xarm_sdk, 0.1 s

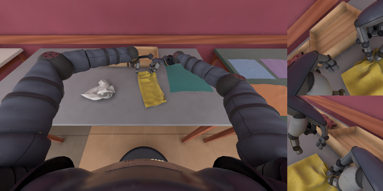R 702 -57 37, -11 44 -89, 82 55 17, 0, tips 15 36 125, 24 48 125, 7 50 125, -10 43 56, -22 42 51. L 691 46 51, 1 0 -100, -100 0 -1, 45, tips 15 -17 124, 24 -77 126, 7 -77 125, -10 -40 66, -22 -39 60. Base. Head 0 54. Camera 123 0 522, 58 0 -81, 0 -100 0
right.set_servo_cartesian([702.1, -56.6, 36.6, 169.2, -24.9, 128.3])
right.set_gripper_position(0)
right.move_thumb(14.9, 35.6, 125.1)
right.move_index(24.1, 47.5, 124.8)
right.move_middle(6.8, 50.4, 125.4)
right.move_ring(-10.2, 43.2, 56.0)
right.move_little(-22.0, 42.1, 50.9)
left.set_servo_cartesian([691.1, 45.8, 50.5, -179.7, -0.2, -90.2])
left.set_gripper_position(397)
left.move_thumb(15.1, -17.1, 124.2)
left.move_index(24.0, -76.9, 125.6)
left.move_middle(6.6, -76.9, 125.5)
left.move_ring(-10.3, -40.0, 65.6)
left.move_little(-21.7, -39.2, 59.6)
base.move(0.0, 0.0, 0.0)
head.move(0.0, 54.4)

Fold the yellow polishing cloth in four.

right.set_servo_cartesian([702.3, -56.3, 36.4, 169.2, -24.9, 128.3])
right.move_thumb(16.1, 50.3, 120.5)
right.move_index(22.0, 42.1, 122.8)
right.move_middle(6.0, 44.8, 123.0)
right.move_ring(-10.6, 42.6, 55.7)
right.move_little(-21.6, 42.1, 50.9)
left.set_servo_cartesian([693.3, 39.7, 45.3, -179.7, -0.2, -91.7])
left.set_gripper_position(396)
left.move_thumb(15.2, -17.3, 124.2)
left.move_index(23.9, -77.0, 125.6)
left.move_middle(6.5, -77.0, 125.5)
left.move_ring(-10.3, -39.9, 65.5)
left.move_little(-20.9, -39.5, 58.8)
base.move(0.1, 0.0, 0.0)
